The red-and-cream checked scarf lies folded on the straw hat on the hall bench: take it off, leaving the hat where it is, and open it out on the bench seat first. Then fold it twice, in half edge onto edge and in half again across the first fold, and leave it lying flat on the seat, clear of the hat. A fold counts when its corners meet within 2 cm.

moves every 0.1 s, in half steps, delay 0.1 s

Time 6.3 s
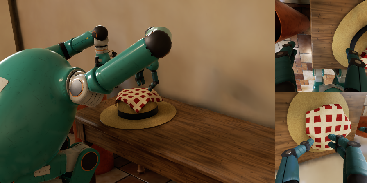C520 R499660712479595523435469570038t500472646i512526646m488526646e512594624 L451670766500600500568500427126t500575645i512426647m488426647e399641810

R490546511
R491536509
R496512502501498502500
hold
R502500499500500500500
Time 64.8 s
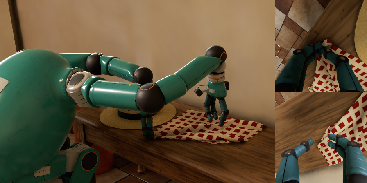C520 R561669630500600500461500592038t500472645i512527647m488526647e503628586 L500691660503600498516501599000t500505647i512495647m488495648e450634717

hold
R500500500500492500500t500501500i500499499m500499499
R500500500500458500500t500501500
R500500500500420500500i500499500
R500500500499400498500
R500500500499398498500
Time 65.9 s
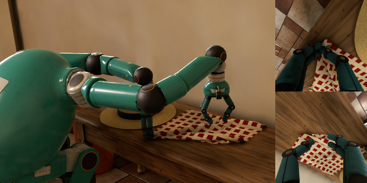C520 R561669630500600500400500490035t500473645i512526647m488525646e504628586 L500691660503600498516501599000t500505647i512495647m488495648e450634717

R500502500500402500500
R501510502496426502500
R499518503491454504500
R500522504489466505500
R499522503489470505500
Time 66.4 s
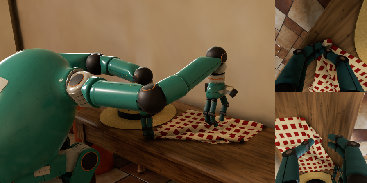C520 R561671631498600497433496425035t500473645i512526647m488525646e505628587 L500691660503600498516501599000t500505647i512495647m488495648e450634717

R499522503491470504500
R500522504491470504500
R500522504489468505500
R500522504489468505500
R499522503491470504500
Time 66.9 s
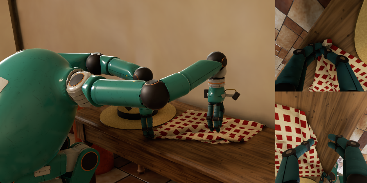C520 R561677631496599486458486410035t500473645i512526647m488525646e507626590 L500691660503600498516501599000t500505647i512495647m488495648e450634717

R499522503491470504500
R499522503491470504500
R500520504491472504500
R499512503495482502500
hold
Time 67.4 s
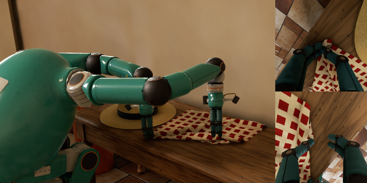C520 R560683632497597477485477404035t500473645i512526647m488525646e509624593 L500691660503600498516501599000t500505647i512495647m488495648e450634717

hold
hold
R499520503
R497540503
R496538502
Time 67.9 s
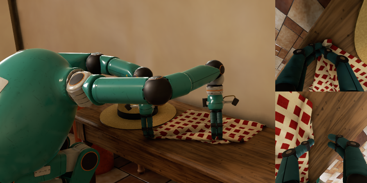C520 R560686632497597476488476404035t500473645i512526647m488525646e509624593 L500691660503600498516501599000t500505647i512495647m488495648e450634717

R498526501
R500512500
hold
hold
R500500500
R500502496
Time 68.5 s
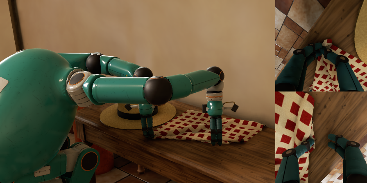C520 R560691632497597476488476404035t500473645i512526647m488525646e509624594 L500691660503600498516501599000t500505647i512495647m488495648e450634717

R498502490
R495502478
R493502468
R492504462
R491504456
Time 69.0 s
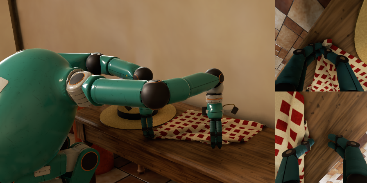C520 R558691627497597476488476404035t500473645i512526647m488525646e507626590 L500691660503600498516501599000t500505647i512495647m488495648e450634717

R491502454
R491502454
R491502456
R491500454
R491498456
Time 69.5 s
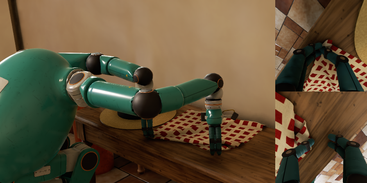C520 R556692615497597476488476404035t500473645i512526647m488525646e500631583 L500691660503600498516501599000t500505647i512495647m488495648e450634717

R491496460
R494498476
R498500490
hold
hold
R500480500509500500500
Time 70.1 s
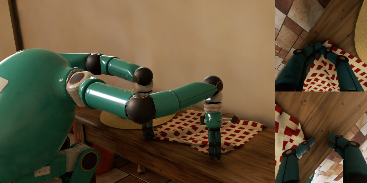C520 R555691608497597476488476404035t500473645i512526647m488525646e496633578 L500691660503600498516501599000t500505647i512495647m488495648e450634717

R499460498517500499500
R498454496523500498500
R499458498522500499500e481500487
R502474499513500499500
R500490500
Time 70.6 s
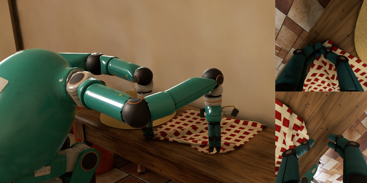C520 R554682608498600491488491401035t500473645i512526647m488525646e492634576 L500691660503600498516501599000t500505647i512495647m488495648e450634717

hold
R500500500
R502502505
R507508525491494500500
R511514545483486501500
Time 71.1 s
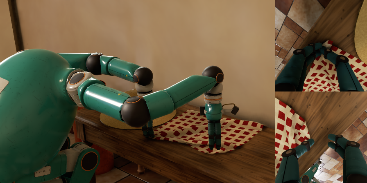C520 R555681608499600492488492401035t500473645i512526647m488525646e492634575 L500691660503600498516501599000t500505647i512495647m488495648e450634717

R514520551478482501500
R512524543478482501500
R507528530487490499500
R504532518
R502528505
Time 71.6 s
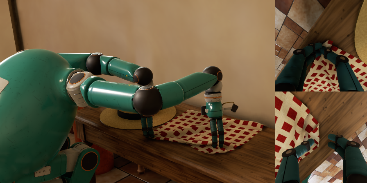C520 R558687619500597476501476403035t500473645i512526647m488525646e501628584 L500691660503600498516501599000t500505647i512495647m488495648e450634717

R501520502
R500510500
hold
R500500500
hold
R501500497
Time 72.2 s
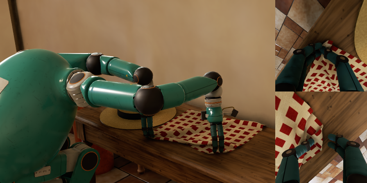C520 R558691620500597476501476403035t500473645i512526647m488525646e502628584 L500691660503600498516501599000t500505647i512495647m488495648e450634717

R501500482
R502500466
R504500459
R504500459
R502500460
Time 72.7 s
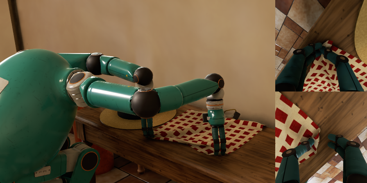C520 R558691613500597476501476403035t500473645i512526647m488525646e499630582 L500691660503600498516501599000t500505647i512495647m488495648e450634717

R502500460
R504500459
R505500456
R504502459
R502502460
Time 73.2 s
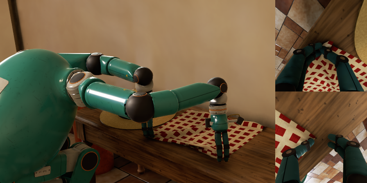C520 R559691602500597476501476403035t500473645i512526647m488525646e495631578 L500691660503600498516501599000t500505647i512495647m488495648e450634717

R502500460
R503500457
R505498461498500501500
R503492468t500501500
R501480478
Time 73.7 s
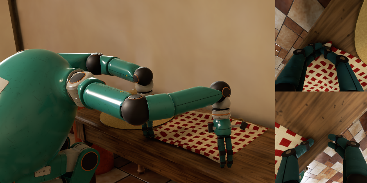C520 R560691591500597476501476403037t500472646i512526647m488525646e492632576 L500691660503600498516501599000t500503646i512497646m488495648e450634717

R501472493502500499500
R501466506511502500500t500503500
R498466516520504500500t500504500
R499468522523506498500t500504499
R498472525522506499500t500504499
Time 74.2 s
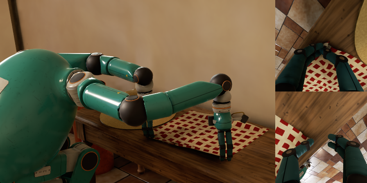C520 R560683592500599486500486401036t500473646i512526647m488525646e490632574 L500691660503600498516501599000t500503646i512498646m488494648e450634717

R498484516515504500500
Rt500501500
Rt500499500
Rt500498500
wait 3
R506496524503514501500t500496500i500503500m500504501
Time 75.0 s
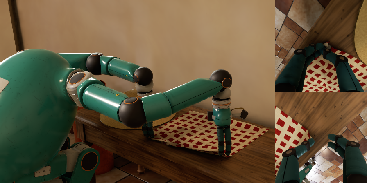C520 R559680595500600495497495400035t500474645i512526647m488525646e490634574 L500691660503600498516501599000t500503646i512498646m488494648e450634717

R511494545506530499500
R515494554506536499500t500497500i500503500
R513494549506532499500
R507496532504520500500
R503498512502508499500
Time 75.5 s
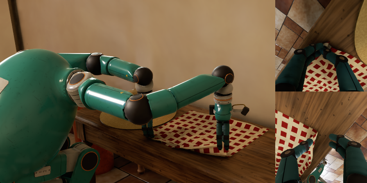C520 R562679605499600499474499403042t500470645i512528647m488528647e495633578 L500691660503600498516501599000t500503646i512498646m488494648e450634717

hold
R500500500
hold
R497502499500502500500t500504500i500495500m500495500
R486512493500514500500t500505500i500494500
R474522485502528499500t500505500
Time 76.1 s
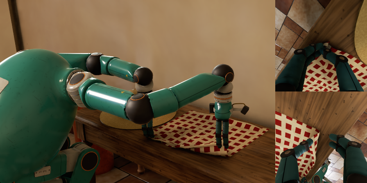C520 R562679606500600500470500405041t500470645i512528647m488528647e495633578 L500691660503600498516501599000t500503646i512498646m488494648e450634717

R468526481502534499500i500498499m500497499
R469524483500540500500t500506499i500495499m500494499
R481514491500562500500t500501500i500499500m500499500
R494504496500588500500
R500500500501602502500i500502500
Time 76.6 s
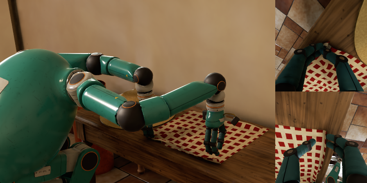C520 R555684603500600500437500422027t500478645i512521646m488521646e488636573 L500691660503600498516501599000t500503646i512498646m488494648e450634717

R500500500503604501500
R500500500502604499500i500501500
R500500500500604500500
R500500500501604502500
R500500500501604502500
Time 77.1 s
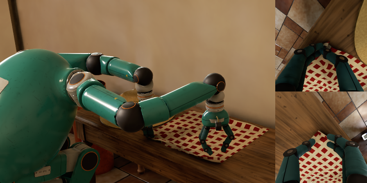C520 R555684603500600500400500507030t500476645i512523646m488522647e488637573 L500691660503600498516501599000t500503646i512498646m488494648e450634717

R500500500500602500500
R500502500500600500500
R493510499500576500500
R488518497500548500500
R485522496500534500500
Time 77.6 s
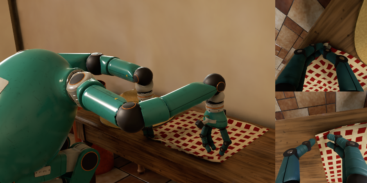C520 R555685603500600500442500581030t500476645i512523647m488522647e487637572 L500691660503600498516501599000t500503646i512498646m488494648e450634717

R485522496502530499500
R489514496500518500500
R496504500500506500500
hold
R500500500
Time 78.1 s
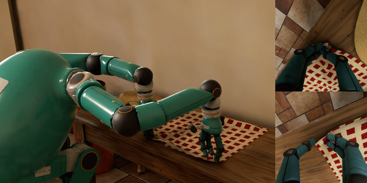C520 R552689602500600500461500592030t500476645i512523647m488522647e484639571 L500691660503600498516501599000t500503646i512498646m488494648e450634717

hold
hold
hold
hold
hold
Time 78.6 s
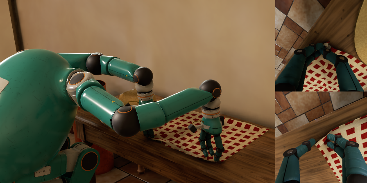C520 R552689602500600500461500592030t500476645i512523647m488522647e484639571 L500691660503600498516501599000t500503646i512498646m488494648e450634717

hold
R505500502500514500500t500501500i500499500m500498500
R511500506501530502500t500505500i500495500m500496500
R512498508501536502500m500496500
R512498508500534500500t500503499i500498499m500497499
R512500508500534500500t500501500i500498500m500498500
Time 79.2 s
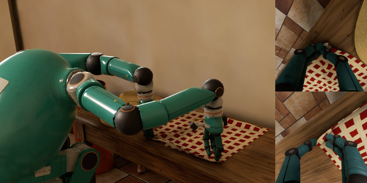C520 R554689603500600500483500599022t500481645i512519646m488519647e487639572 L500691660503600498516501599000t500503646i512498646m488494648e450634717

R512500508500534500500m500499500
R511500506500534500500
R511500506500536500500
R512498508500536500500
R512498508500534500500
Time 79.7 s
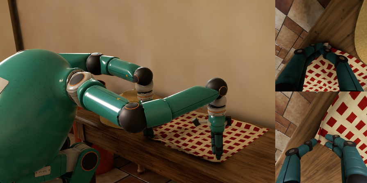C520 R557689605500600500513500599021t500481645i512518646m488518647e489638574 L500691660503600498516501599000t500503646i512498646m488494648e450634717

R512500508500534500500
R512500508500534500500
R512498508500534500500
R511500506500532500500
R508500503500520500500
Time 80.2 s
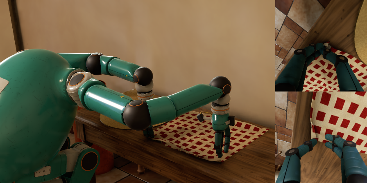C520 R561689607499600500546500589020t500481645i512518646m488518647e493637577 L500691660503600498516501599000t500503646i512498646m488494648e450634717

hold
hold
hold
R498510501
R499516503498498501500
R499512503
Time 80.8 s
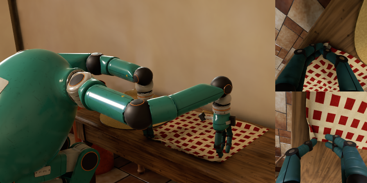C520 R561690607499600500549500587020t500481645i512518646m488518647e494637577 L500691660503600498516501599000t500503646i512498646m488494648e450634717

hold
hold
hold
R500502500
R500504500
R500506500
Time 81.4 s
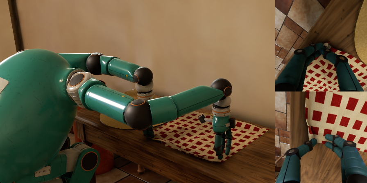C520 R561691608499600499548501588020t500481645i512518646m488518647e494637577 L500691660503600498516501599000t500503646i512498646m488494648e450634717

R500506500
R500506500
R500506500
R500506500
R500506500
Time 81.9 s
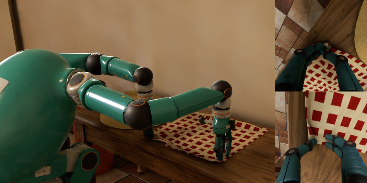C520 R561693608499600499548501588020t500481645i512518646m488518647e494637577 L500691660503600498516501599000t500503646i512498646m488494648e450634717

R500500500
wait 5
R500502500496500502500
R501502502493500503500
hold
hold
hold
